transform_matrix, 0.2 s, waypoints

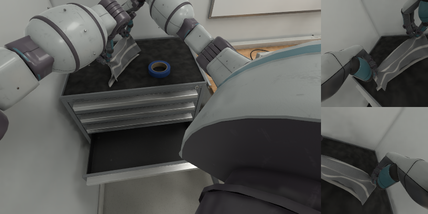R 771 -652 1079, 2 1 -100, 97 25 2, 0, tips 22 55 150, 29 70 154, 6 65 152. L 683 -438 1077, 4 -5 -100, -99 -12 -3, 0, tips 25 -57 150, 30 -74 156, 5 -63 152. Camera 107 -62 1517, 38 -52 -77, -80 -60 0
right matrix: -0.254 0.967 0.021 0.771 0.967 0.254 0.005 -0.652 0.000 0.021 -1.000 1.079; gripper: 0.000; thumb: 0.022 0.055 0.150; index: 0.029 0.070 0.154; middle: 0.006 0.065 0.152
left matrix: 0.115 -0.993 0.037 0.683 -0.992 -0.117 -0.045 -0.438 0.049 -0.032 -0.998 1.077; gripper: 0.000; thumb: 0.025 -0.057 0.150; index: 0.030 -0.074 0.156; middle: 0.005 -0.063 0.152

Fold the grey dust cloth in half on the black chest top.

right matrix: -0.253 0.967 0.023 0.772 0.967 0.253 0.004 -0.651 -0.002 0.023 -1.000 1.057; thumb: 0.026 0.082 0.136; index: 0.029 0.046 0.143; middle: 0.006 0.058 0.148
left matrix: 0.116 -0.993 0.038 0.683 -0.992 -0.118 -0.048 -0.436 0.052 -0.032 -0.998 1.055; thumb: 0.027 -0.084 0.136; index: 0.029 -0.044 0.143; middle: 0.006 -0.056 0.149
